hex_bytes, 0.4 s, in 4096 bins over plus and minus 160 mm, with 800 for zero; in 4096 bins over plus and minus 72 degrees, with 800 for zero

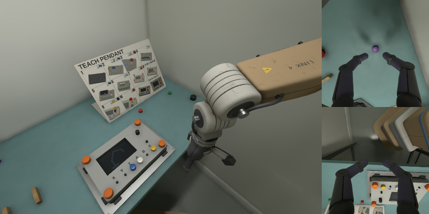R 110 456 190, 0 100 0, -69 0 -72, 34, tips 0 -26 146, 0 25 147. L -658 506 229, 0 100 0, -27 0 96, 35, tips 0 26 146, 0 -25 147. Base. Camera 563, 0 72 70, 100 0 0

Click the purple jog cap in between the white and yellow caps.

800800800800800800BAD80080080080080080080D7FE9D1800800800B90800800800800800800800800800
